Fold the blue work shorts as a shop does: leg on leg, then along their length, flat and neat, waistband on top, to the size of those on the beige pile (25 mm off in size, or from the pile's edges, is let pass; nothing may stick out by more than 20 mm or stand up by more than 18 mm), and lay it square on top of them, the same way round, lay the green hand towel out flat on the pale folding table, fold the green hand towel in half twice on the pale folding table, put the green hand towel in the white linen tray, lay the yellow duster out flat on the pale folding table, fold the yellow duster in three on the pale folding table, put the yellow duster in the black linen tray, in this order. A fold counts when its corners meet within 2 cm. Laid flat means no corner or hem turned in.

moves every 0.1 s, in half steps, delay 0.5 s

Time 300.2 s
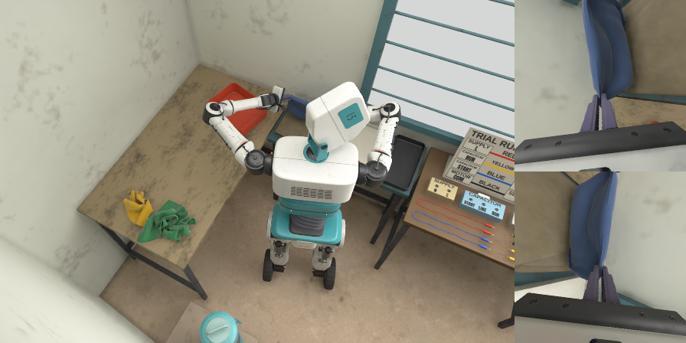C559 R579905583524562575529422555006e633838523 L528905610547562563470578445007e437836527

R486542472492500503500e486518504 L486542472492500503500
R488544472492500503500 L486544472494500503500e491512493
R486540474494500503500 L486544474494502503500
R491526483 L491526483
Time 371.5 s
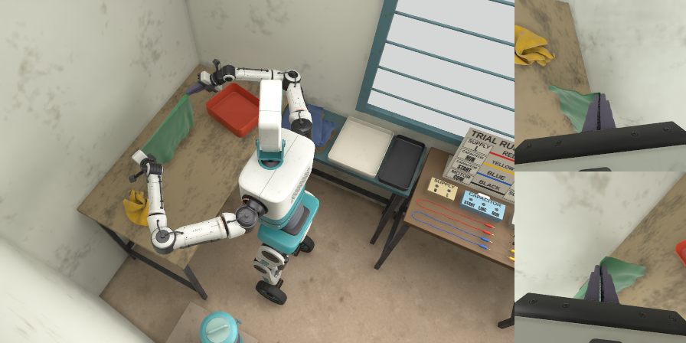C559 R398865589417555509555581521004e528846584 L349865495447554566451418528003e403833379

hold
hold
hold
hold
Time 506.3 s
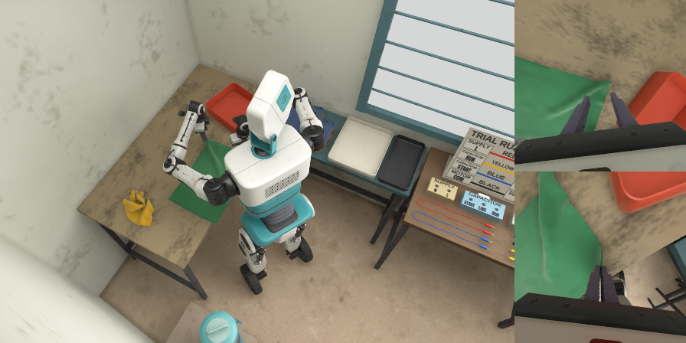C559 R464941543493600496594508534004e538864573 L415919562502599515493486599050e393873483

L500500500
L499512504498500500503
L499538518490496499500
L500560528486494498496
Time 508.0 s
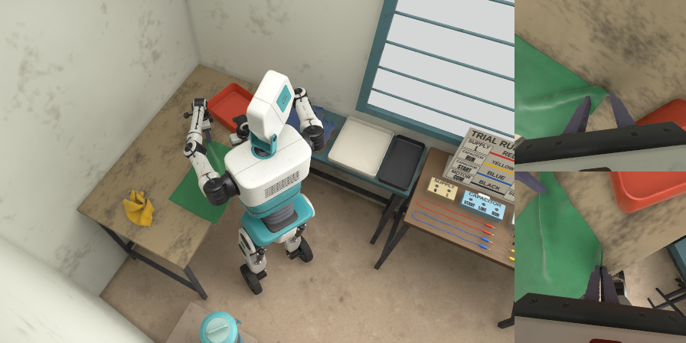C559 R464941542493600496594508534004e538864573 L415941572503600496471505596045e414870501

L498526510
L497522509
L499520504
L500518502
L502514502
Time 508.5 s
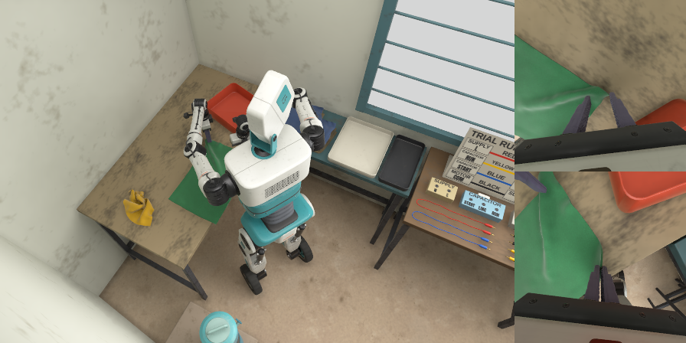C559 R464941542493600496594508534004e538864573 L415943573503600496471505596045e417869502

L500510500
hold
L500502500500500500493
hold
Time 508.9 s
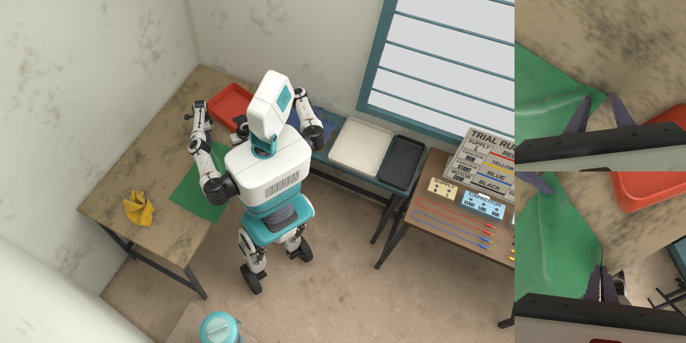C559 R464941542493600496594508534004e538864573 L414948574503600496472505596045e421869504

L502502498500500500486
L501502494
L503502491500500500478
L503502491
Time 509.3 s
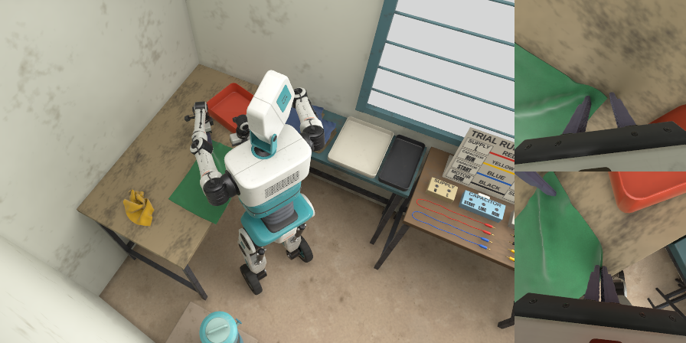C559 R464941542493600496594508534004e538864573 L414949574503600496471505596045e422869504

L502502490500500500492
L502502488
L502502488500500500494
L502502488
L501502490498500500495
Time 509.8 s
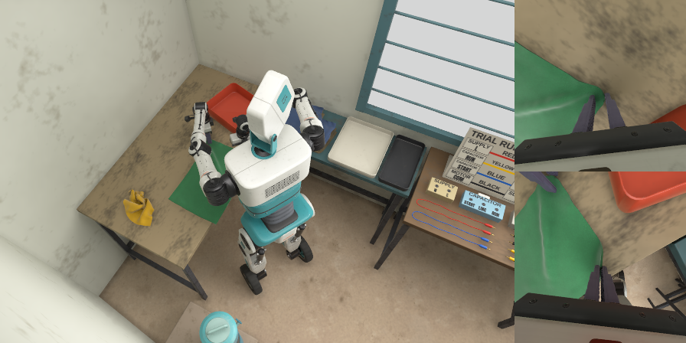C559 R464941542493600496594508534004e538864573 L415949573503600496472505596023e419871502

L501502494
L501502496
L501502496500500498500
hold
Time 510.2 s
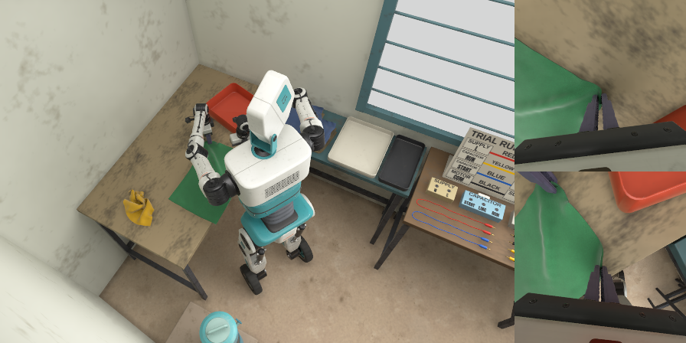C559 R464941542493600496594508534004e538864573 L416949571503600496472504596009e415874499

L500502500500500500490
hold
hold
R506488499500496498500 L500480500508504501500
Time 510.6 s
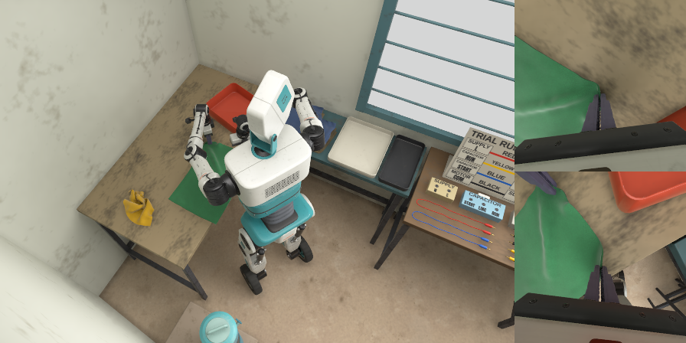C559 R464941543493600496594508534004e538864573 L416949570502600495472505596004e414875498

R514476500500492498500 L502456502514510502500
R516468500499492496500 L504444499518512501500e448502463
R516466498499490494500 L506444499516512502500
R514464498499486496500 L506446499515516504500
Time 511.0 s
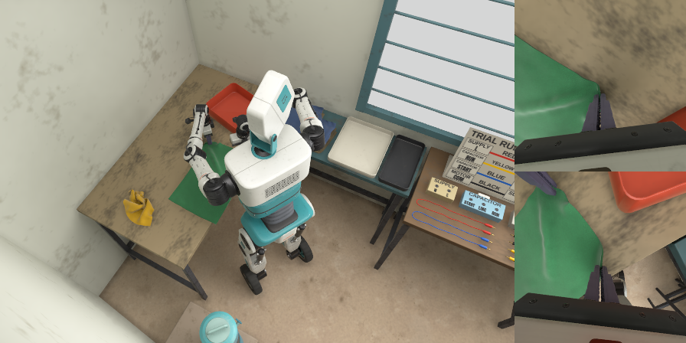C559 R464941542493600496594508534004e538864573 L416949569503600495471505596003e414875498

R514460498499482496500 L506444499513520504500
R514456498499480496500 L506442499513522504500
R514452496499478494500 L506442499513524504500
R512450496499478494500 L506444499511524504500
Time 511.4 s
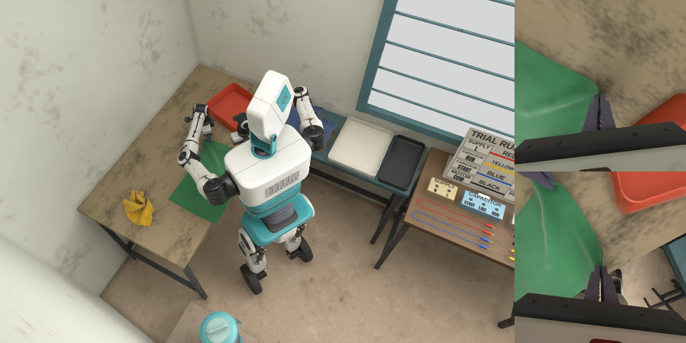C559 R467936542495600495592506539004e539860574 L416940569501600507478494597003e403876491

R512450498499478494500e494468503 L506444499511522504500
R510450499499480496500 L506444499513522504500
R508448497499480496500 L504442499513524504500
R508448497499478494500 L502444500511524504500
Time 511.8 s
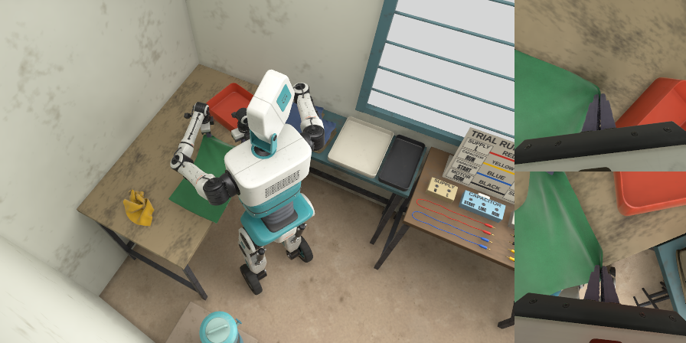C559 R469927542498600495586504551004e540855575 L418928569500599517493483598003e397874487

R506446497497476494500 L502444502511522504500
R506446499495476495500 L502442502513522504500
R506444499495476495500 L502442502513522504500
R506444497495476495500 L500442502510522502500
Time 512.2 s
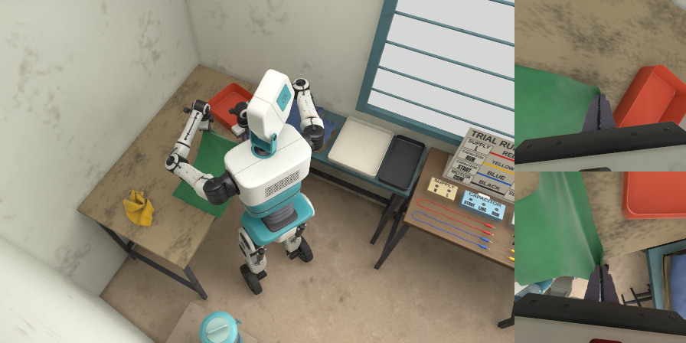C559 R471916541502600494577502564004e539849575 L419915569500597526511474596003e393871484

R504442497497476496500e491462497 L498442502511522504500
R504442499497478496500e495446495 L498444502513522504500
R506444499497478494500e495448493 L500446502513520504500
R504464499497486496500 L498466502507512503500
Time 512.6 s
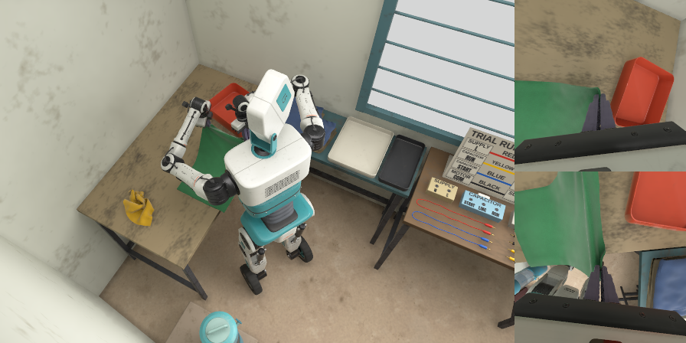C559 R473904541506600493565501576004e537843575 L420903568502594534528467590003e390867482

L496488503502504502500
hold
hold
R502502498 L494500501
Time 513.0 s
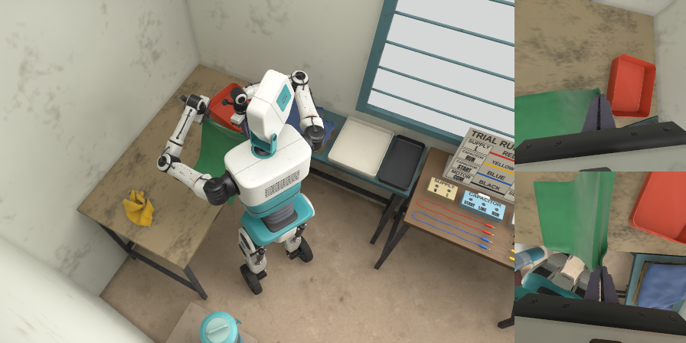C559 R473891541509599492551502586004e535833574 L421890568507591541543460581003e387863481

hold
hold
hold
hold
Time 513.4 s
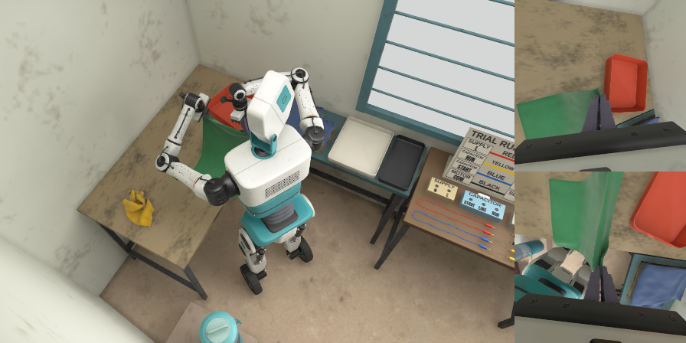C559 R473888541510599492547502588004e535832574 L421887569508590542546459579003e387862481

R498502502 L491502505
R478502515500500500500 L472502516505498505500
R456502529503500504500 L452500529509498507500
R454502531505500505500 L448498532511496508500
R466500527505500505500 L460498530511496508500
R481498523 L475496524511498508500
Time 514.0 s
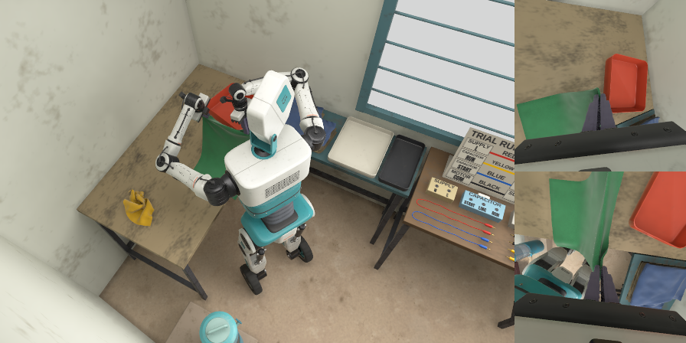C559 R473888541510599492547502588004e535832574 L421887568508590542546459578003e387862481

R491496522502500502500 L485494522511498506500
R497494521502500502500 L491494524510498502500
R501492522502500502500 L496492525510498502500
R506490525502500502500 L502488526510498502500
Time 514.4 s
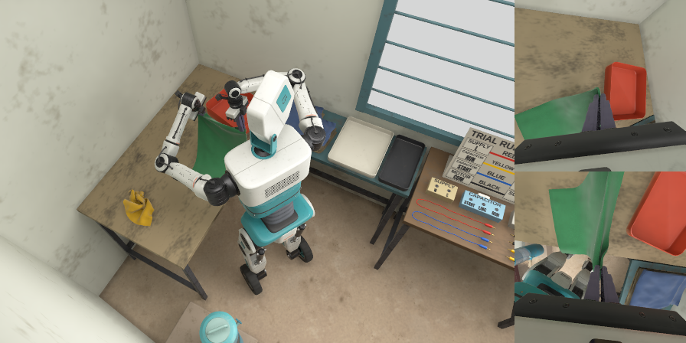C559 R465888546508600494547502588004e530832573 L413887574504588548547456577003e386862480

R510488525502500502500 L504488526510498502500
R509492517 L501492518507500503500
hold
hold
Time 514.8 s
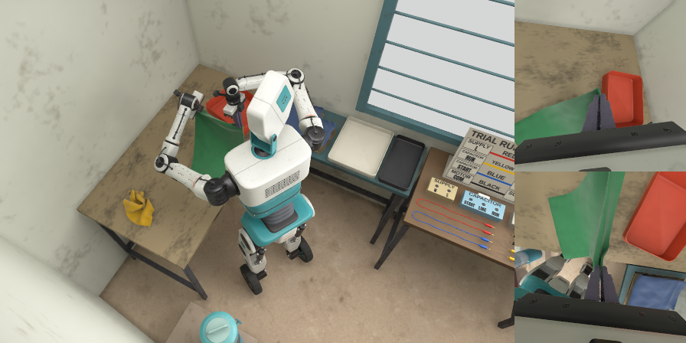C559 R463887550506600495547501588004e530832573 L411886578501585553548453574003e386862480

hold
hold
hold
hold
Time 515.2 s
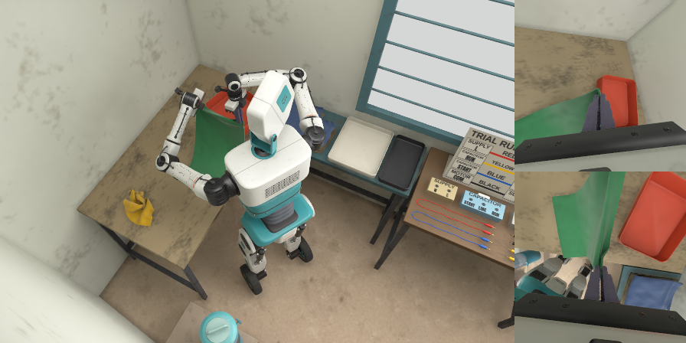C559 R464884555504600497547501588004e533831573 L412883582500582558548449571003e387862481

hold
hold
hold
hold
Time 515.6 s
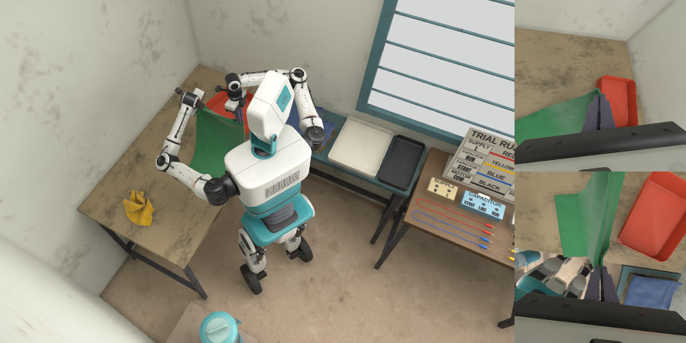C559 R464884555504600497547501588004e533831573 L412883582500581558548449571003e387862481

hold
R514514514500492500500 L499516494495492497500
R526528528500482500500e534512509 L500528486489484494500
R526540526498478500500 L499538482487482494500
R518544511498478500500 L497544478487484494500
R507550491502478500500 L492552473485494496500
R498554476502480502500 L487556470482504499500
R491552467502482502500 L485552468484510500500
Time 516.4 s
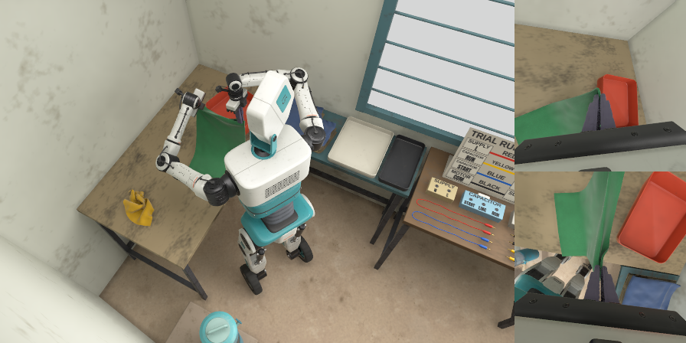C559 R466887558504600497541501591004e537832574 L412886581499584555543451576003e387863481

R491546465502482502500 L483544466486514504500
R490540463505480503500 L485540464488516504500
R490538463503480504500 L485538464488516504500
R490536463502482502500 L484536462488518504500
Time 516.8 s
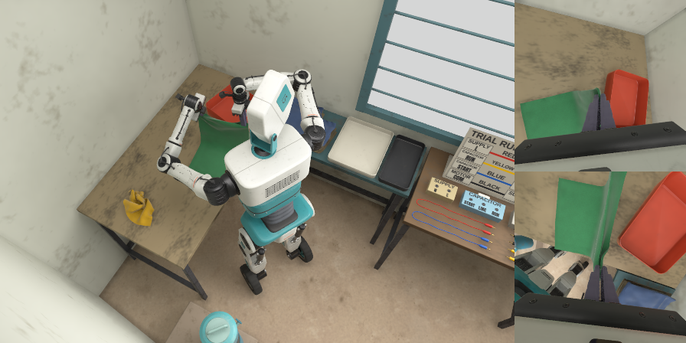C559 R468897557503600498526501597004e539838575 L412896575500589545539458582003e387865480

R488536461502482502500 L484536462488518504500
R488538459503482504500 L484538460488518504500
R490540459503482504500 L484538458488518504500
R490542457502480502500e471512492 L486542458488518504500
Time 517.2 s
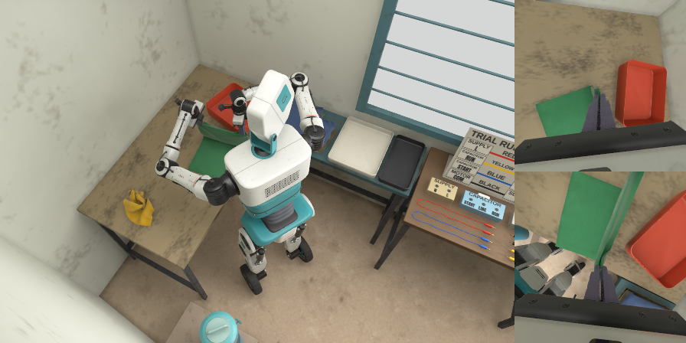C559 R465905549500600501512499599004e535842575 L409904568503593537549466580003e385868476

R490544457502478500500 L484544458488520504500e488506473
R489544455502478500500 L482546458488520502500
R487546453502478500500 L482546458488520502500
R489550453502478500500 L481550456488520502500
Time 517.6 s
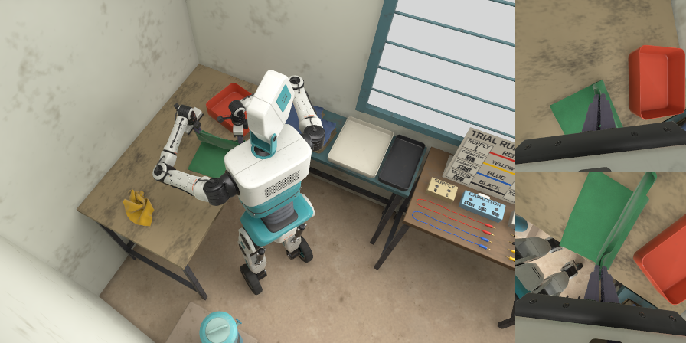C559 R463913541498600503499497600004e530846574 L406912559506595529561473575003e383870470

R489552453502480500500 L479550457490520501500
R489554451502480500500 L481554454490522501500
R487550455502480500500 L483550456490520503500
R494532471500486500500 L488532472492512503500
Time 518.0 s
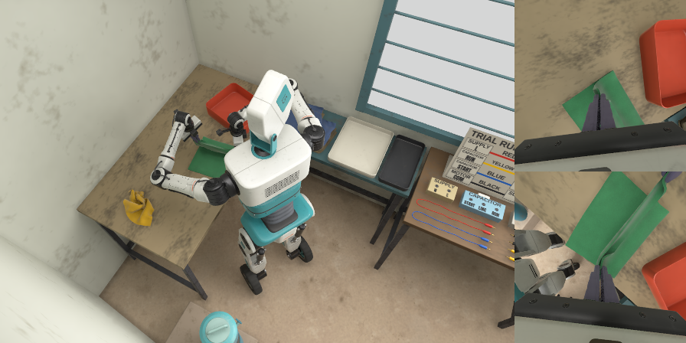C559 R460922531497600505483495598004e523849571 L403921550508598520572480567003e380871465

R500514486
hold
hold
hold
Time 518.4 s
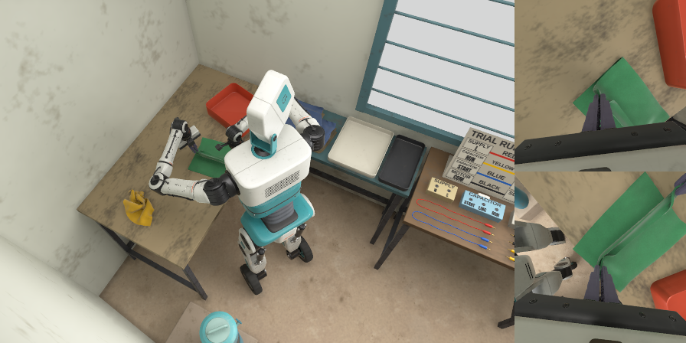C559 R457933522497600506468493595004e514855567 L400932541510599511582485556003e379874459

hold
hold
R511484523500508500500 L504482530504490501500
R523466545500516500500 L513464557508482499500
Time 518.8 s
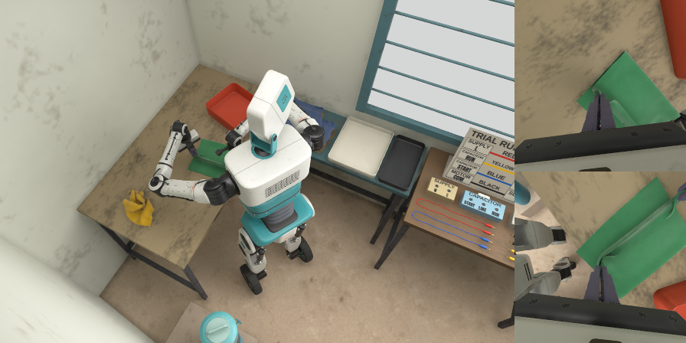C559 R456934520496600506466493594005e514856567 L400933539510599509583486554003e379874459

R528458554498518500500 L516454568510480499500
R526456555498518498500 L518452566510480501500
R524450555498518498500 L516448564512480500500
R524444555498518498500 L515444562512480500500
R525442557498518498500 L517440562510480501500
R525442559498520498500 L519440562510480499500
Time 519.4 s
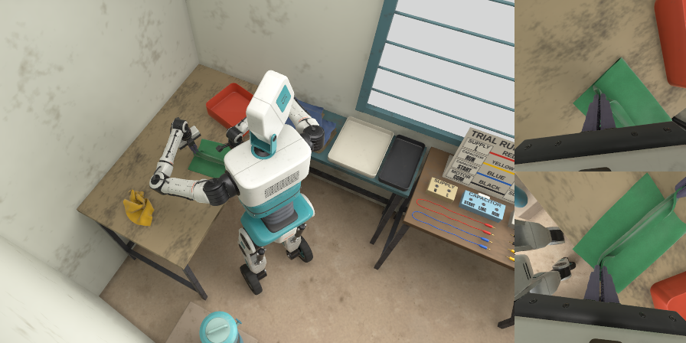C559 R459929527496600507473493596005e521852570 L402928546511599513578483560003e381873465

R522446555498520498500 L516444556510478499500
R520450550498520498500 L514450551510480499500
R519458544498518498500 L513458547510484501500
R518464542498516498500 L512464543510486501500
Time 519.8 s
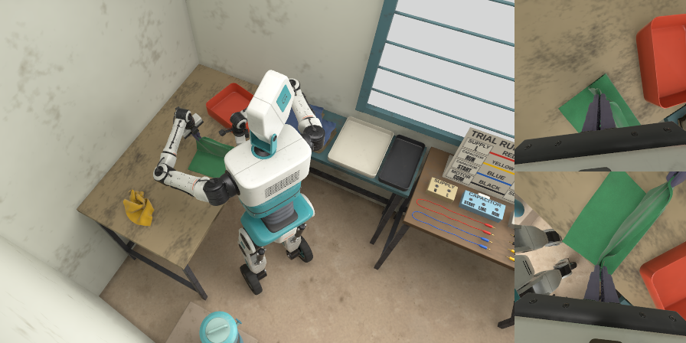C559 R463919537496600506485494599005e529848573 L406918558510597521571478567003e384870472

R515472534498514498500 L509472535510488501500
R511482523499512496500 L504480526510490499500
R503498506502502498500 L497496507504500499500
R496514488504490499500e492498499 L492514489498510500500
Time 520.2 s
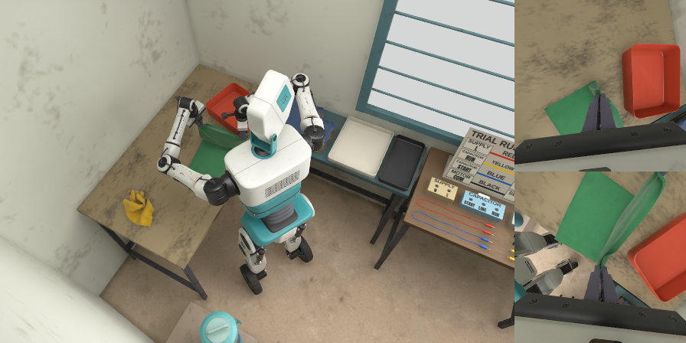C559 R468906550497600504500496600004e540841575 L411905571508595529559472576003e389864483

R492530471504484499500 L486530472494514499500
R488540457504482499500 L480542461492514499500
R484550448504482499500 L475548451492514499500
R484554444504482499500 L474552445492516499500
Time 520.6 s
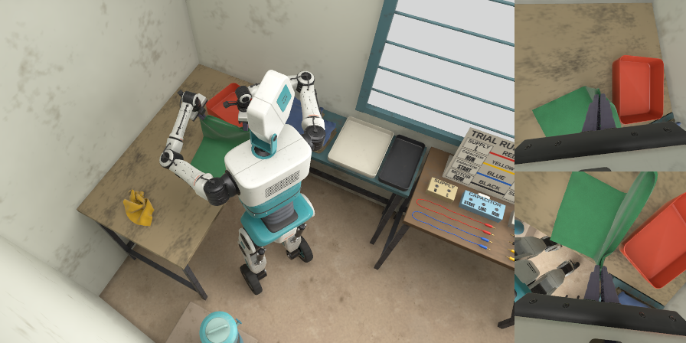C559 R470901556498600504508497600004e543839576 L413900577506593535554467577003e390863485

R484556444504482499500 L473554443492516499500
R486554445504482499500 L474554447492516501500
R486552447506484501500 L475552451494516501500
R487548451508484501500 L477548455496516499500
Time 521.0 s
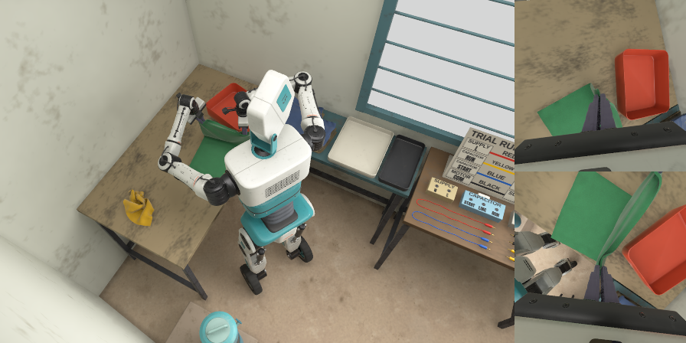C559 R468907550497600507496493600004e537842575 L411907570511595530563470572003e387867479

R487548451508484499500 L477548455497516496500
R486548449506486499500 L475548455498516498500
R486552449506486499500e448522475 L475550455498516498500
R488552449508486499500 L475550455498516498500
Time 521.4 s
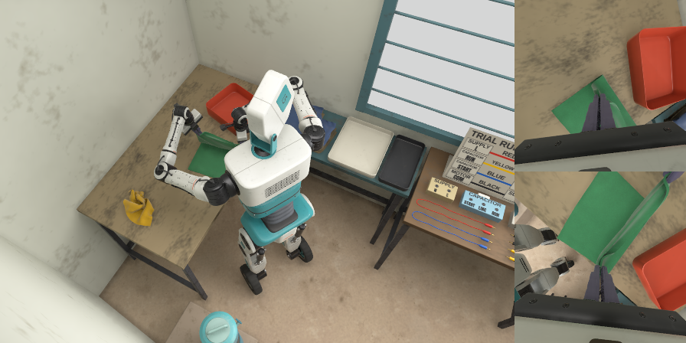C559 R463918538496599510483489598004e527847573 L406918559515596523571473565003e383871470

R488552447508486499500 L475550453498514498500
R488548449506486501500 L477546457498514498500
R495532466 L484530474
R502514486500496500500 L491512491
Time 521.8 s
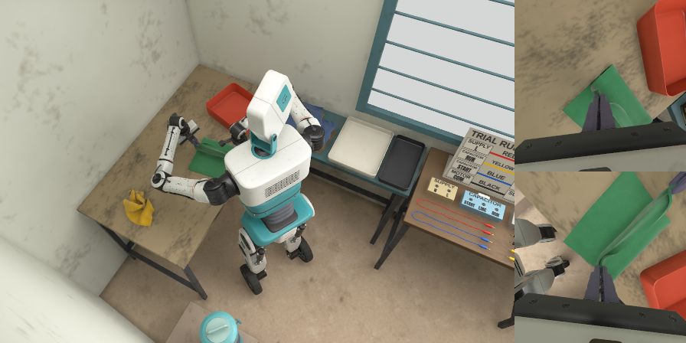C559 R460928529494599516473483595005e516852568 L402928549520596519578473556003e380875461

hold
hold
R503502495
R503506493 L492504499500500502500
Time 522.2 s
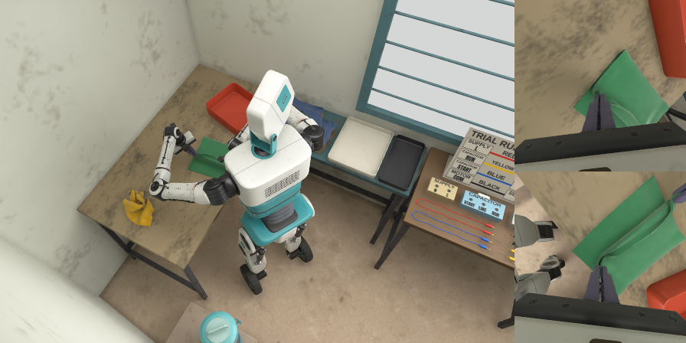C559 R456938519492597521464477591005e507857562 L398938539525596514583471547003e379878454

R500516484502496498500 L492514489502502500500
R494526475504494499500 L493522479501504496500
R492526471506494501500 L493524477503506493500
R494524475506496501500 L491522479503506495500
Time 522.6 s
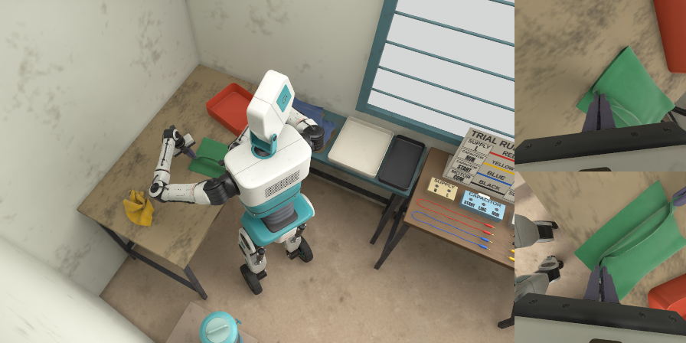C559 R456939519491597522464477590005e507857562 L398938539525596514584471547003e379878454

R494520477504496501500 L491520481502506498500
R494518477502496502500 L493516483500504498500
R495514479502498502500 L491514483500504498500
R495512481502498502500 L492512485
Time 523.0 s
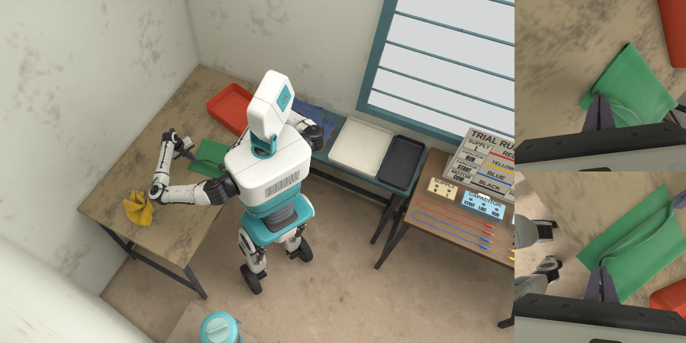C559 R455943515491596525461474588005e502860559 L398942535529595514584468543003e379879450

R498510488 L493508493
L496504499500500500500
hold
hold
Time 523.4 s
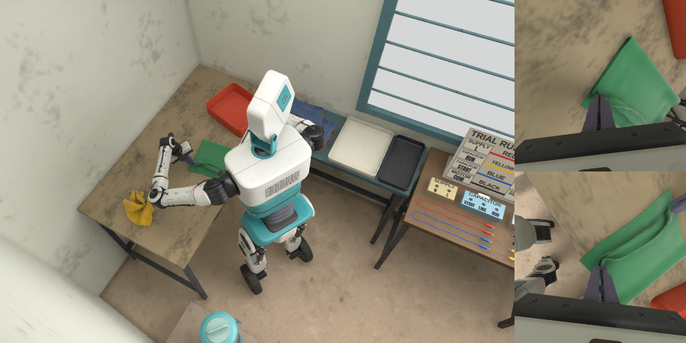C559 R453946511489595528460470587005e498862554 L397945531531594513585466540003e378880446

hold
hold
R499502496498502500500 L500500500500496500500
R498498498500504502500 L502494498500492498500
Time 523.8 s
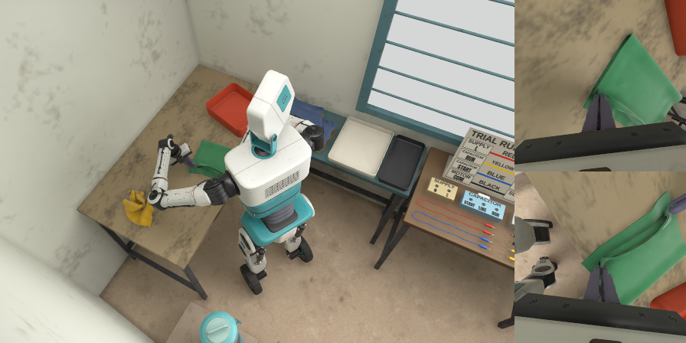C559 R453946510488595529460468586005e497863553 L396946530532594513585465539003e378880445

R496494499501506504500 L503492495499492496500
R496492501501508504500 L506492497499492496500
R496492503501508504500 L506492497499492496500
R497492505501506504500 L506492497500492498500
L504494497
R498498500500502502500
